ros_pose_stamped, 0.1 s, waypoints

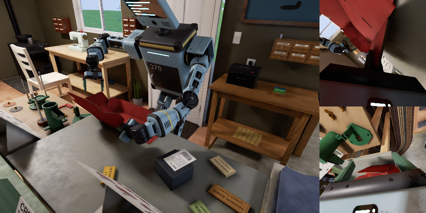R 425 -358 906, 36 33 -87, -92 27 -28, 110. L 586 64 851, -21 -91 -36, 85 1 -52, 3. Base. Camera 1112 695 1424, -72 -50 -48, -58 81 2
right_pose: {position: {x: 0.4247, y: -0.3575, z: 0.9060}, orientation: {x: -0.606, y: 0.754, z: 0.017, w: 0.253}}
right_gripper: {position: 0.1100}
left_pose: {position: {x: 0.5863, y: 0.0644, z: 0.8509}, orientation: {x: 0.468, y: 0.679, z: -0.527, w: 0.207}}
left_gripper: {position: 0.0025}
base: {forward: 0.0000, left: 0.0000, turn_left: 0.000}

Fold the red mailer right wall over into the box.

right_pose: {position: {x: 0.4203, y: -0.3612, z: 0.8960}, orientation: {x: -0.606, y: 0.754, z: 0.016, w: 0.253}}
left_pose: {position: {x: 0.5854, y: 0.0637, z: 0.8502}, orientation: {x: 0.474, y: 0.676, z: -0.525, w: 0.205}}
left_gripper: {position: 0.0004}
